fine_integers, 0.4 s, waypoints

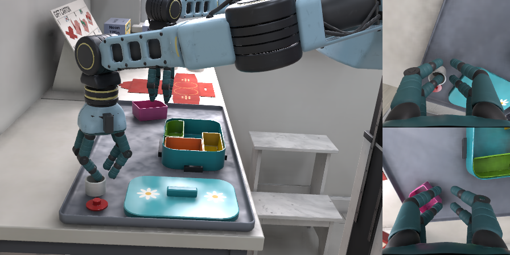R 467 -182 92, 0 -2 -100, 14 99 -2, 16, tips 19 -16 131, 19 16 131, -19 16 131, -19 -15 131. L 566 158 42, 0 0 -100, -91 -42 0, 12, tips 19 15 131, 19 -14 131, -19 -14 131, -19 14 131. Base. Camera 447 908 422, -6 -93 -36, -100 4 6
46693,-18175,9152,-2221,-31312,289,1557,1852,-1604,13067,1857,1572,13110,-1857,1563,13093,-1857,-1544,13095,56580,15759,4174,26469,-16863,19,1199,1856,1452,13060,1857,-1367,13119,-1857,-1390,13118,-1857,1385,13090,0,0,0

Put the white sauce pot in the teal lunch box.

48811,-21890,7687,5895,-30919,617,1552,1852,-1617,13056,1857,1521,13118,-1857,1555,13106,-1857,-1553,13090,56585,15833,3133,26467,-16865,27,1221,1856,1474,13067,1857,-1404,13131,-1857,-1427,13130,-1857,1422,13102,10,7,1
